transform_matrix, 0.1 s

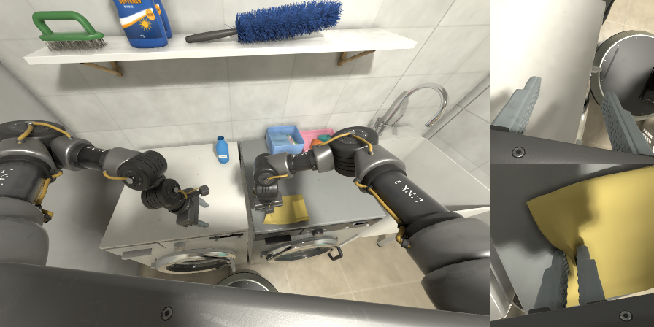R 442 -66 325, 8 -13 -99, 21 -97 14, 11. L 355 175 426, 14 -35 -93, -98 -21 -7, 63. Base. Head 5 50. Camera 127 7 1006, 64 6 -77, 9 -100 0
right matrix: 0.975 0.208 0.080 0.442 0.217 -0.968 -0.129 -0.066 0.051 0.143 -0.988 0.325; gripper: 0.011
left matrix: 0.170 -0.975 0.143 0.355 -0.912 -0.210 -0.351 0.175 0.372 -0.070 -0.925 0.426; gripper: 0.063
base: 0.000 0.000 0.000
head: 0.089 0.871

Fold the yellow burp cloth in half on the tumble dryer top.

right matrix: 0.975 0.208 0.076 0.443 0.215 -0.973 -0.086 -0.070 0.056 0.100 -0.993 0.340; gripper: 0.008
left matrix: 0.170 -0.975 0.143 0.355 -0.912 -0.211 -0.351 0.175 0.372 -0.070 -0.925 0.426
